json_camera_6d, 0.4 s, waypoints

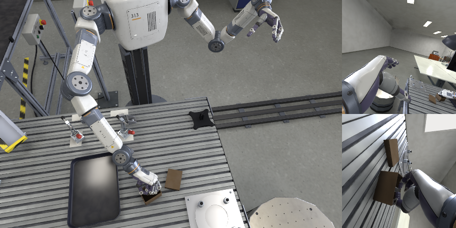R -93 353 902, 1 98 20, 100 -2 4, 4, tips 18 32 107, 19 58 109, 6 44 65, -10 42 57, -22 41 52. L 394 -343 901, -49 87 -3, -65 -34 68, 96, tips 15 12 123, 21 -106 124, 4 -106 125, -13 -107 122, -28 -104 102. Base. Camera 1001, 2 -56 -83
{"right": {"position": [-0.093, 0.353, 0.902], "rotation": [-0.045, -0.196, 0.980, 0.999, -0.023, 0.042], "gripper": 0.004, "thumb": [0.018, 0.032, 0.107], "index": [0.019, 0.058, 0.109], "middle": [0.006, 0.044, 0.065], "ring": [-0.010, 0.042, 0.057], "little": [-0.022, 0.041, 0.052]}, "left": {"position": [0.394, -0.343, 0.901], "rotation": [-0.584, -0.353, -0.731, -0.647, -0.342, 0.682], "gripper": 0.096, "thumb": [0.015, 0.012, 0.123], "index": [0.021, -0.106, 0.124], "middle": [0.004, -0.106, 0.125], "ring": [-0.013, -0.107, 0.122], "little": [-0.028, -0.104, 0.102]}, "base": [0.000, 0.000, 0.000]}

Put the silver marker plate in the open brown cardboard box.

{"right": {"position": [-0.094, 0.353, 0.902], "rotation": [-0.045, -0.196, 0.980, 0.999, -0.023, 0.042], "gripper": 0.012, "thumb": [0.017, 0.026, 0.108], "index": [0.018, 0.065, 0.108], "middle": [0.006, 0.044, 0.065], "ring": [-0.010, 0.042, 0.058], "little": [-0.021, 0.040, 0.053]}, "left": {"position": [0.393, -0.343, 0.901], "rotation": [-0.584, -0.353, -0.731, -0.647, -0.342, 0.682], "gripper": 0.096, "thumb": [0.015, 0.012, 0.123], "index": [0.021, -0.106, 0.124], "middle": [0.004, -0.106, 0.125], "ring": [-0.013, -0.107, 0.122], "little": [-0.028, -0.104, 0.102]}, "base": [0.000, -0.001, -0.001]}
